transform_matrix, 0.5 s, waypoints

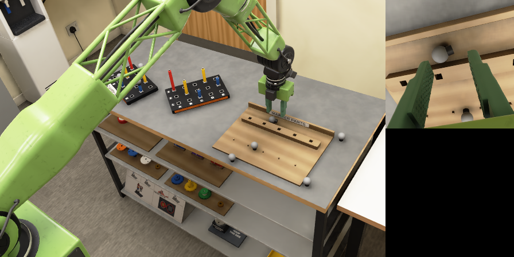R 978 -154 57, 0 0 -100, 3 -100 0, 44. Base. Camera 32 -697 1034, 51 53 -68, 61 -78 -15
matrix: 1.000 0.025 -0.005 0.978 0.025 -1.000 0.002 -0.154 -0.005 -0.002 -1.000 0.057; gripper: 0.044
base: 0.000 0.000 0.000

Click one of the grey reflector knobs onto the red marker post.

matrix: 0.996 0.090 -0.004 0.977 0.090 -0.996 0.002 -0.145 -0.004 -0.002 -1.000 0.040
